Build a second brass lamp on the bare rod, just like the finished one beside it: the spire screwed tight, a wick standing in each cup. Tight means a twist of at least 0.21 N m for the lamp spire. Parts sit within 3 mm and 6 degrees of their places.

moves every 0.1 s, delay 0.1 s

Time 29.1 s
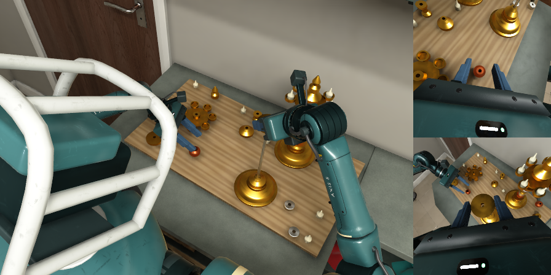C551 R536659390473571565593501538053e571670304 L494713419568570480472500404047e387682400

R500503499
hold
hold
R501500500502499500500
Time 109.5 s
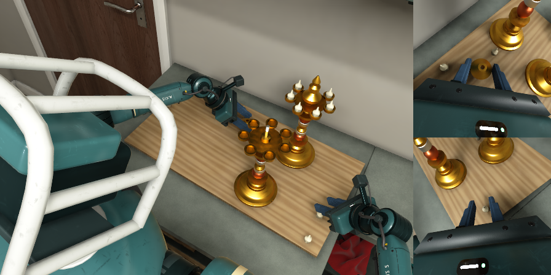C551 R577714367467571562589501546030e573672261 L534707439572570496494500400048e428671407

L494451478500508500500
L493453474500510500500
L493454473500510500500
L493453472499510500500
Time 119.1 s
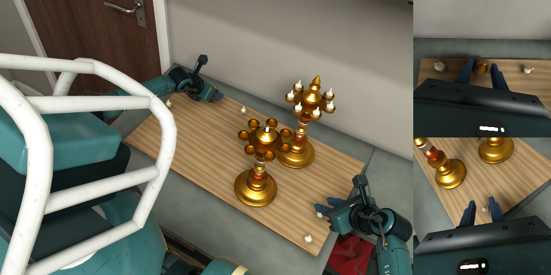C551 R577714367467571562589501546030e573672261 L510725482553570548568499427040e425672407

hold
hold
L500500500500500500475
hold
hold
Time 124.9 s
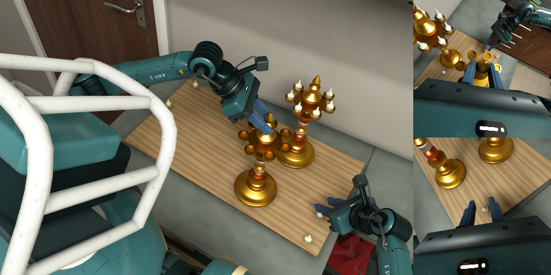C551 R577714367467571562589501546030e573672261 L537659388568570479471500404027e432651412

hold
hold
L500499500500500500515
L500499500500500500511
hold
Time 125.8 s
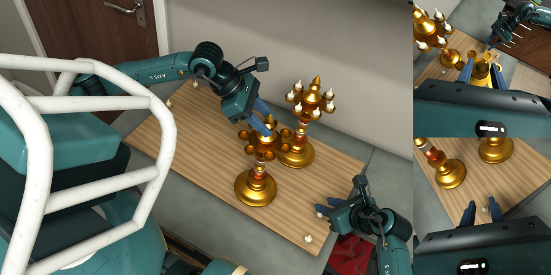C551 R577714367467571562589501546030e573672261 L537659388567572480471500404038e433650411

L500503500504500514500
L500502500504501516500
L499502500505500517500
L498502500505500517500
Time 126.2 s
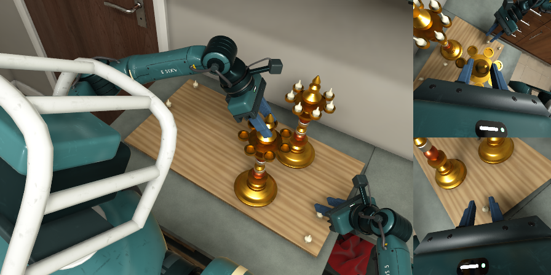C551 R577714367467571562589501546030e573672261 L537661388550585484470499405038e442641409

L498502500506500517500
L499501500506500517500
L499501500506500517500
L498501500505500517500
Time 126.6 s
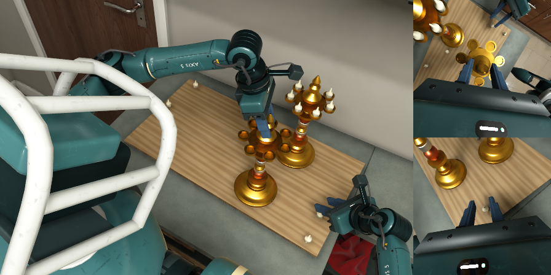C551 R577714367467571562589501546030e573672261 L536662388524597493470500404038e453632402

L498500500505500517500
L499500500504500514500
L499500500503500509500
L499500501502500505500e507491492
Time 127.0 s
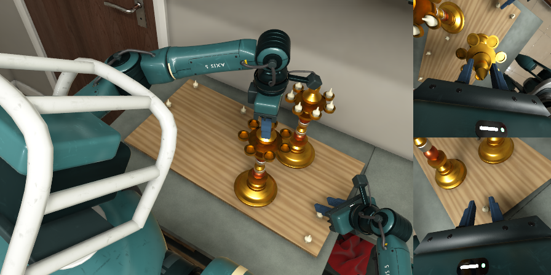C551 R577714367467571562589501546030e573672261 L536662388504600498470499405038e461627394

L499500501501500503500
L500500500501500502500
hold
hold
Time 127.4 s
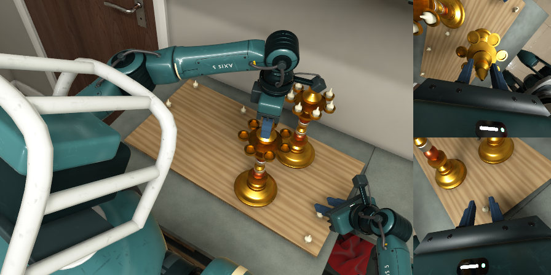C551 R577714367467571562589501546030e573672261 L536662388500600499470500405038e463625393

hold
hold
hold
L500500500500478500500
L500500500500457500500
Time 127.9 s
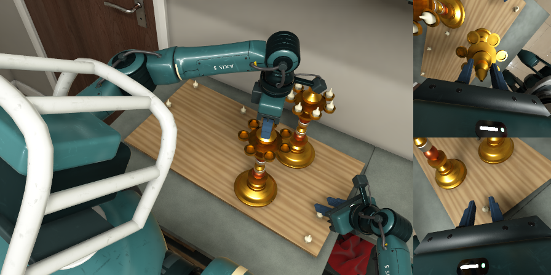C551 R577714367467571562589501546030e573672261 L536662388500600499482500402038e463625393

L500500500500449500500
L500500500500448500500
L500500500500448500500
L500500500500448500500
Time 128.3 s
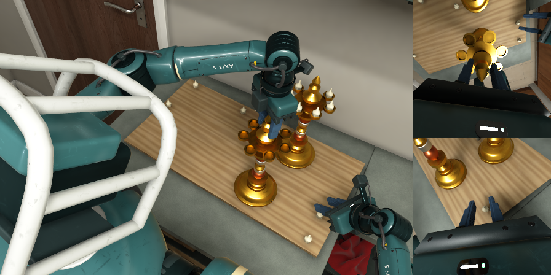C551 R577714367467571562589501546030e573672261 L536662388501600499555499417038e462625393

L500500501500447500500
L500500501500451500500
L500499500500470500500
L500499500500489500500
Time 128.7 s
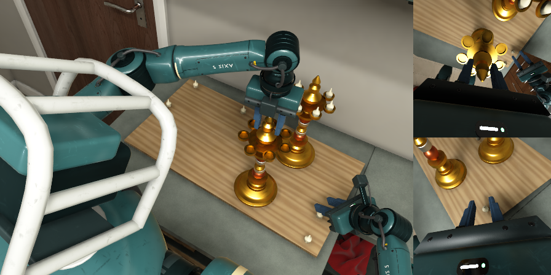C551 R577714367467571562589501546030e573672261 L536662388501600499594499467038e462624393

hold
L500500500500500500471
hold
hold
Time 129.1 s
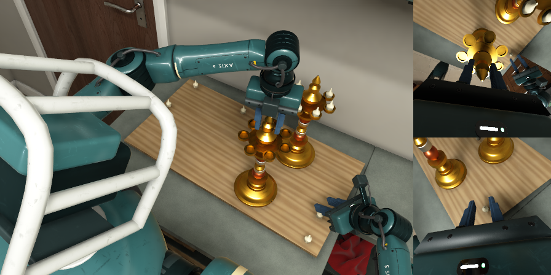C551 R577714367467571562589501546030e573672261 L536662388501600499595499469028e462624393

hold
L500500500500503500500
L500500500500521500500
L500500500500541500500
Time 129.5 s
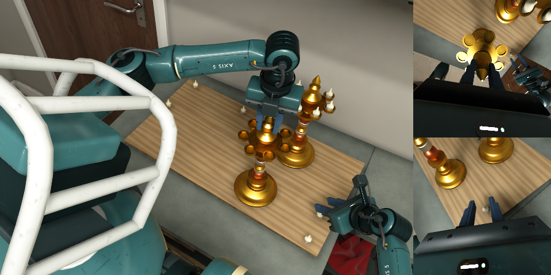C551 R577714367467571562589501546030e573672261 L536662388501600499590499457027e462624393

L500500500500551500500
L500501500500552500500
L500500500500552500500
L500500500500552500500
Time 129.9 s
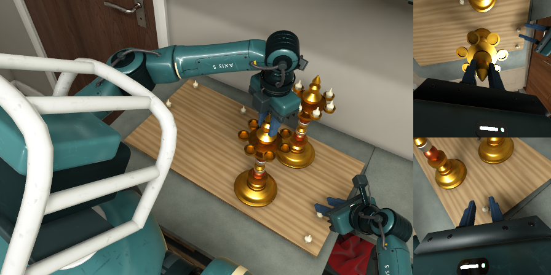C551 R577714367467571562589501546030e573672261 L536662388501600499536499407027e462625393

L500500499500552500500
L500500499500552500500
L500500499500552500500
L500500499500552500500
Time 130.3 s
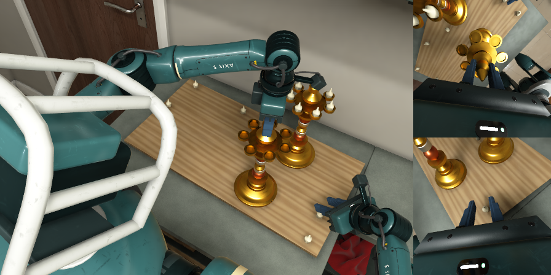C551 R577714367467571562589501546030e573672261 L536662388500600499461500408027e463625393

L500501499500552500500
L500501499500552499500
L500500499500552499500
L500500499500552500500
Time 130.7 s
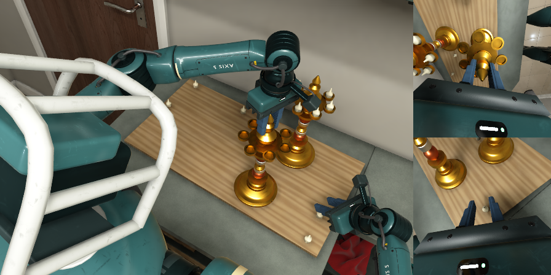C551 R577714367467571562589501546030e573672261 L536662388501600499408500461027e462625393

L500500499500553500500
L500500499500552500500
L500500499500552500500
L500500499500552500500
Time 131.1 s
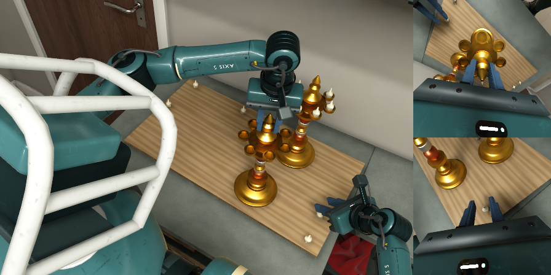C551 R577714367467571562589501546030e573672261 L536662388501600499407501536027e463625393

L500500499500552500500
L500500499500552500500
L500500499500552500500
L500500499500549500515
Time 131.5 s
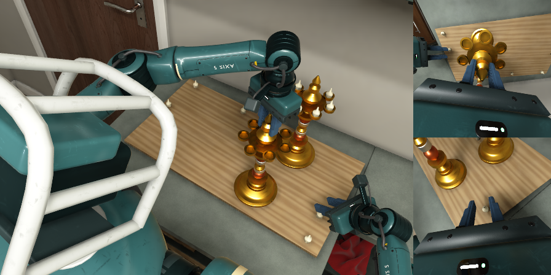C551 R577714367467571562589501546030e573672261 L536662388500600500458500591027e463625393

L500500499500531500510
L500500499500512500500
hold
L500500501500496500500
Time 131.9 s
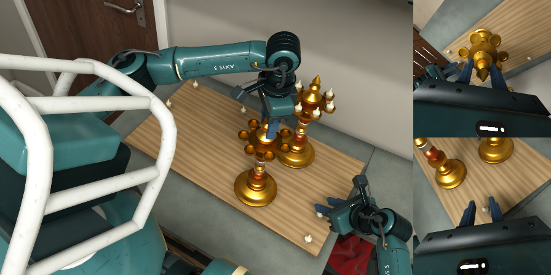C551 R577714367467571562589501546030e573672261 L536662388500600500486500599037e463625392

L500500501500477500500
L500500500500456500500
L500500500500447500500
L500500500500445500500
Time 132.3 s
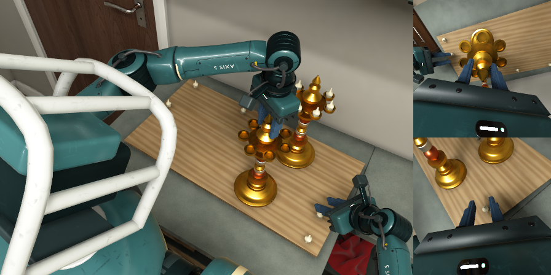C551 R577714367467571562589501546030e573672261 L536662388500600499437501578037e463625392

L500500501500445500500
L500500500500445500500
L499500500500445500500
L499500500500445500500
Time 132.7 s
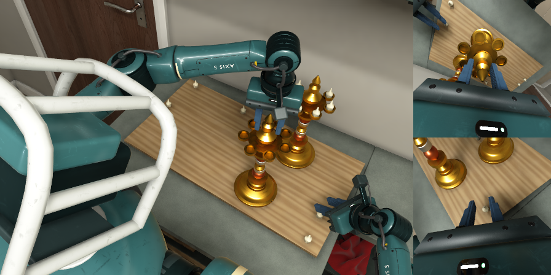C551 R577714367467571562589501546030e573672261 L536662388500600499400500508037e462624393

L500500500500445500500
L500500500500444500500e501502500
L500500500500445500500
L500500500500445500500
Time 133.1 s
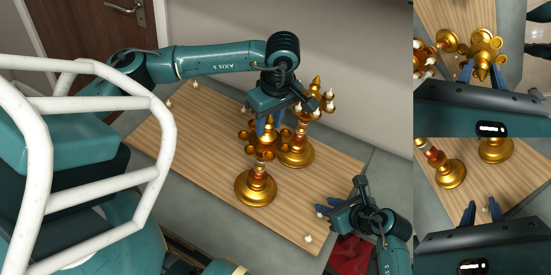C551 R577714367467571562589501546030e573672261 L536662388500600499433500425037e462625393

L500500500500445500500
L500500500500445500500
L500500500500444500500
L500500500500445500500
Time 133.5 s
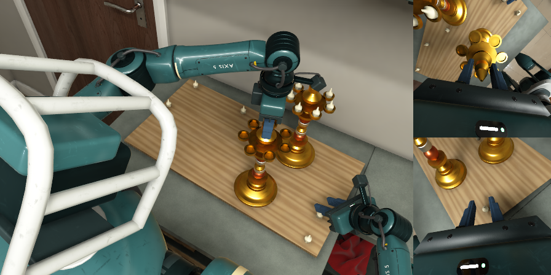C551 R577714367467571562589501546030e573672261 L536662388501600499509499400037e462624393

L500500500500445500500
L500500500500445500500
L500500500500445500500
L500500500500445500500
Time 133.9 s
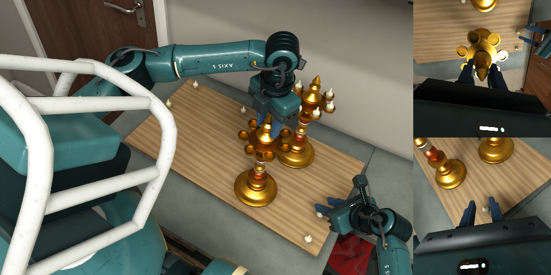C551 R577714367467571562589501546030e573672261 L536662388501600499572499431037e462623393

L500500500500445500500
L500500500500445500500
L500500500500445500500
L500500500500445500500e501502500
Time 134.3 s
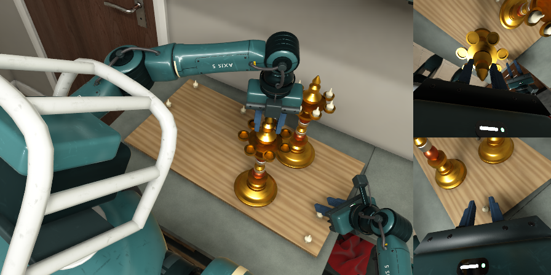C551 R577714367467571562589501546030e573672261 L536662388501600500600499505037e462623393

L500500501499445500500
L500500500499449500500
L500500500500468501500
L500500500500488501500
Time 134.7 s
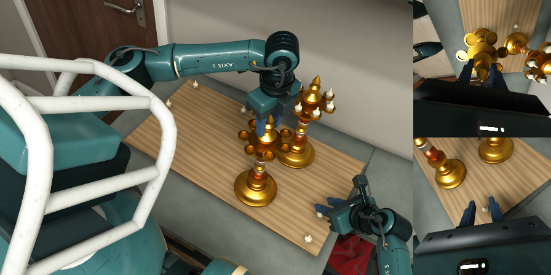C551 R577714367467571562589501546030e573672261 L536662388500600500573500568037e462623393

L500500500500498500500
hold
hold
L500500500500500500472
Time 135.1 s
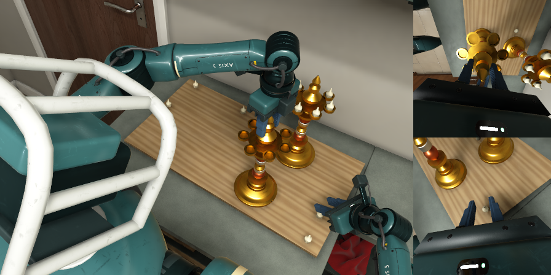C551 R577714367467571562589501546030e573672261 L536662388501600500573500568037e462623393

hold
hold
hold
L500500500500504500500
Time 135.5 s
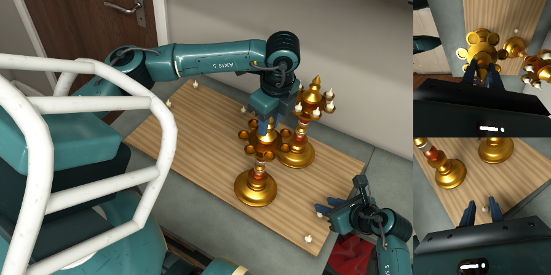C551 R577714367467571562589501546030e573672261 L536662388501600500573500568027e462623393

L500500500500523500500
L500500500500543500500
L500500500500553500500
L500500500500555500500
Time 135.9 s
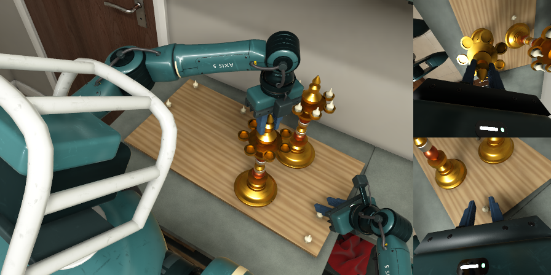C551 R577714367467571562589501546030e573672261 L536662388501600499598500522027e462623393

L500500500500555500500
L500500500500555500500
L500500500500555500500
L500500500500555500500
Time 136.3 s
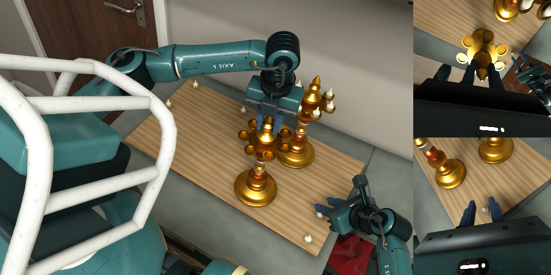C551 R577714367467571562589501546030e573672261 L536662388501600499583499444027e462624393

L500500500500555500500
L500500499500555500500
L500500499500556500500
L500500499500556500500
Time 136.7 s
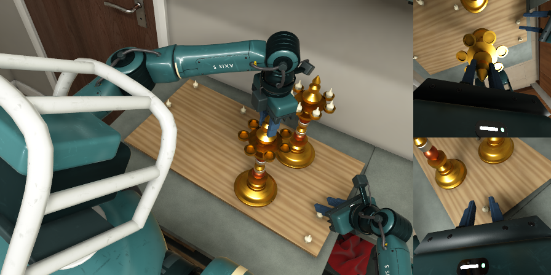C551 R577714367467571562589501546030e573672261 L536662388500600500516500401027e462624393

L500500499500555500500
L500500499500555500500
L500500499500555500500
L500500499500555500500
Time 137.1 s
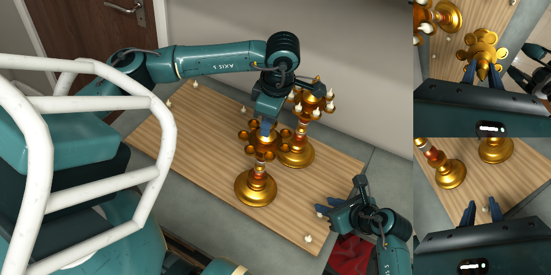C551 R577714367467571562589501546030e573672261 L536662388500600500439500421027e462624393

L500500499500555500500
L500500499500556500500
L500500499500556500500
L500500499500555500500
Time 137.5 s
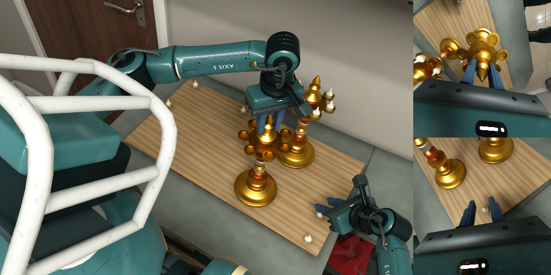C551 R577714367467571562589501546030e573672261 L536662388501600500400501491027e462625393

L500500499500555500500
L500500499500555500500
L500500499500555500500
L500500499500555500500
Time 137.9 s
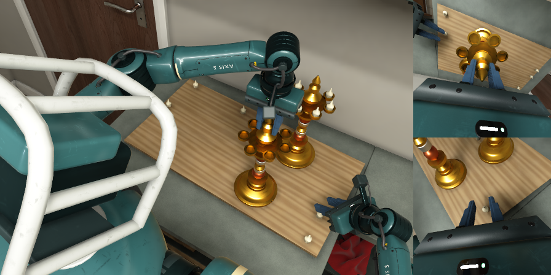C551 R577714367467571562589501546030e573672261 L536662388501600500432501573027e462625393

L500500499500555500500
L500500499500552500515
L500500499500533500510
hold
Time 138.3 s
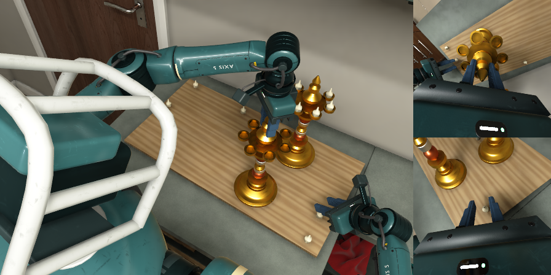C551 R577714367467571562589501546030e573672261 L536662388501600500485500599037e462625393

hold
L500500501500496500500
L500500501500477500500
L500500500500457500500
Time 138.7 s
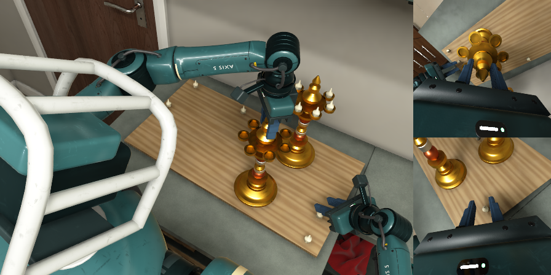C551 R577714367467571562589501546030e573672261 L536662388501600500472501596037e462625393

L500500500500447500500
L500500500500445500500
L500500500500445500500e500502500
L500500500500445500500
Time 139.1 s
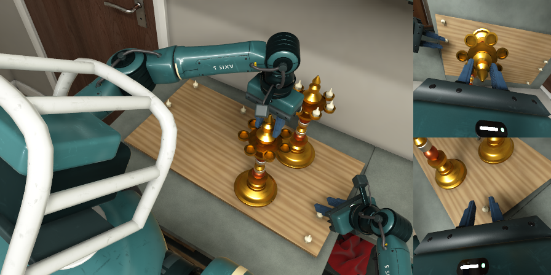C551 R577714367467571562589501546030e573672261 L536662388501600500412501547037e463625393

L500500500499445500500
L500500500500445500500
L500500500500444500500
L500500500500445500500
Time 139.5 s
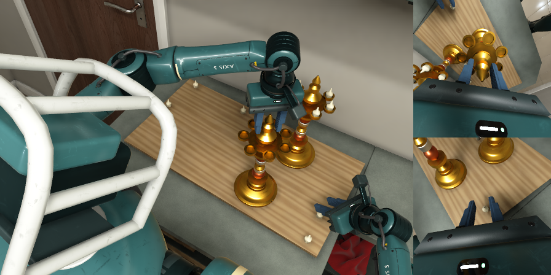C551 R577714367467571562589501546030e573672261 L536662388500600500405500467037e463625393

L500500500500445500500
L500500500500445500500
L500500500500445500500
L500500500500445500500
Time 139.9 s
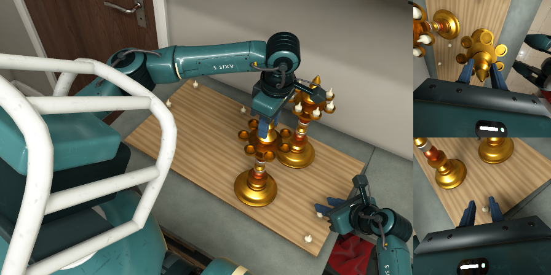C551 R577714367467571562589501546030e573672261 L536662388500600499459500409037e462624393

L500500500500445500500
L500500500500444500500
L500500500500445500500
L500500500500445500500e499503501
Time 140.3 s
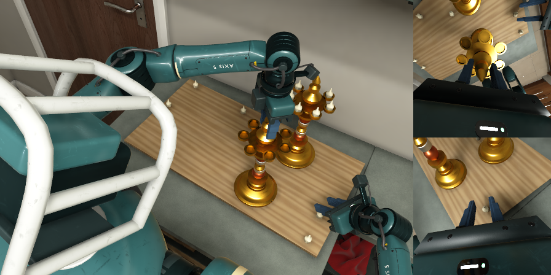C551 R577714367467571562589501546030e573672261 L536662388501600499539499408037e462624393

L500500500500445500500
L500500501500445500500
R500500500 L500500500500445500500
L500500500500445500500
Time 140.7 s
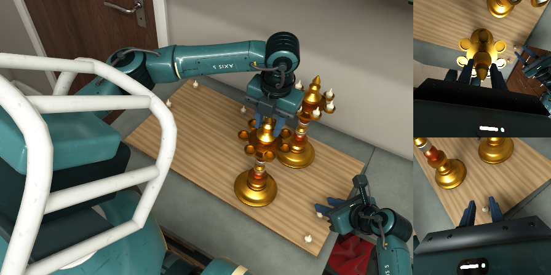C551 R577714367467571562589501546030e573672261 L536662388501600499594499465037e462624393

L500500500500445500500
L500500500500445500500
L500500500500445500500
L500500500499445500500
